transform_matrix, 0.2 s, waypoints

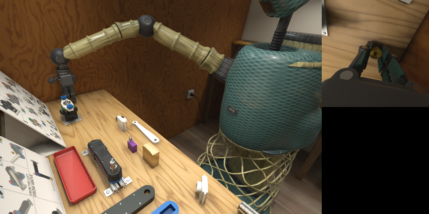R 927 -494 31, 1 -1 -100, 26 -96 1, 26. Base. Camera 814 501 485, -37 -79 -49, -92 40 4
matrix: 0.964 0.264 0.007 0.927 0.264 -0.964 -0.009 -0.494 0.004 0.010 -1.000 0.031; gripper: 0.026
base: 0.000 0.000 0.000

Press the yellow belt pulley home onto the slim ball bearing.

matrix: 0.962 0.262 0.082 0.928 0.265 -0.964 -0.031 -0.489 0.071 0.052 -0.996 0.070; gripper: 0.000
